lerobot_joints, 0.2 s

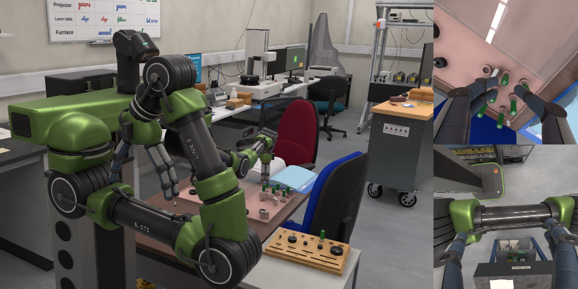R joints 2 78 132 2 111 -1, 252 -228 1261, 0 0 -100, 100 0 0, 126, tips 0 -75 146, 12 74 147, -12 74 147. L joints 89 56 46 -15 -71 -154, 75 939 833, 4 -9 -99, -41 91 -10, 26, tips 0 22 145, 12 -20 147, -12 -21 147. Torso joints 469. Base. Camera 745 -840 1586, -45 84 -29, 88 48 3
{"right_j1.pos": 2.4, "right_j2.pos": 77.6, "right_j3.pos": 131.6, "right_j4.pos": 1.6, "right_j5.pos": 110.8, "right_j6.pos": -1.2, "right_grip.pos": 100, "right_thumb_x.pos": 0.0, "right_thumb_y.pos": -74.8, "right_thumb_z.pos": 145.6, "right_index_x.pos": 11.5, "right_index_y.pos": 73.6, "right_index_z.pos": 146.7, "right_middle_x.pos": -11.5, "right_middle_y.pos": 73.6, "right_middle_z.pos": 146.7, "left_j1.pos": 88.9, "left_j2.pos": 55.6, "left_j3.pos": 46.4, "left_j4.pos": -14.7, "left_j5.pos": -71.0, "left_j6.pos": -153.5, "left_grip.pos": 20, "left_thumb_x.pos": 0.0, "left_thumb_y.pos": 22.3, "left_thumb_z.pos": 145.4, "left_index_x.pos": 11.5, "left_index_y.pos": -20.5, "left_index_z.pos": 146.7, "left_middle_x.pos": -11.5, "left_middle_y.pos": -20.8, "left_middle_z.pos": 146.7, "t1.pos": 468.7, "forward.pos": 0.0, "left.pos": 0.0, "turn_left.pos": 0.0}

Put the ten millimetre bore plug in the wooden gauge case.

{"right_j1.pos": 2.3, "right_j2.pos": 77.6, "right_j3.pos": 131.6, "right_j4.pos": 1.6, "right_j5.pos": 110.7, "right_j6.pos": -1.2, "right_grip.pos": 100, "right_thumb_x.pos": 0.0, "right_thumb_y.pos": -74.8, "right_thumb_z.pos": 145.6, "right_index_x.pos": 11.5, "right_index_y.pos": 73.6, "right_index_z.pos": 146.8, "right_middle_x.pos": -11.5, "right_middle_y.pos": 73.6, "right_middle_z.pos": 146.8, "left_j1.pos": 88.9, "left_j2.pos": 55.8, "left_j3.pos": 45.8, "left_j4.pos": -14.8, "left_j5.pos": -70.8, "left_j6.pos": -153.4, "left_grip.pos": 21, "left_thumb_x.pos": 0.0, "left_thumb_y.pos": 22.0, "left_thumb_z.pos": 145.7, "left_index_x.pos": 11.5, "left_index_y.pos": -20.7, "left_index_z.pos": 146.8, "left_middle_x.pos": -11.5, "left_middle_y.pos": -21.1, "left_middle_z.pos": 146.8, "t1.pos": 468.7, "forward.pos": 0.1, "left.pos": 0.0, "turn_left.pos": 0.0}
